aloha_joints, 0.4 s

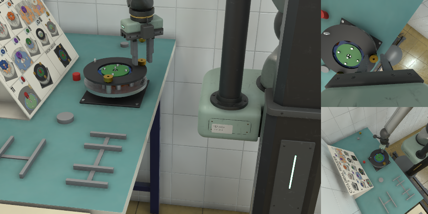R joints -61 25 13 123 -10 34 46, 166 400 91, 0 0 -100, 57 -82 0, 34. Torso joints 532. Camera -1028 182 614, 86 12 -49, 14 -99 1
[-1.070, 0.428, 0.227, 2.140, -0.170, 0.590, 0.807, 0.31, 0.532]

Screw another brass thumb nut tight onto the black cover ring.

[-0.876, 0.460, 0.455, 2.135, -0.338, 0.622, 0.054, 0.31, 0.532]
